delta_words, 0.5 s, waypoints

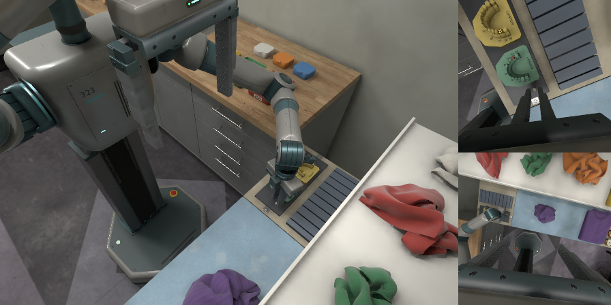R -52 264 293, 0 100 0, -65 0 -76, 128. L 171 869 494, 0 100 0, 50 0 -87, 19. Base. Camera 914, 0 77 63, 100 0 0

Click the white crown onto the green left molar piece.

R right 0 tipaway 0 L right 1 down 20 away 1 tipaway 0 B500500500
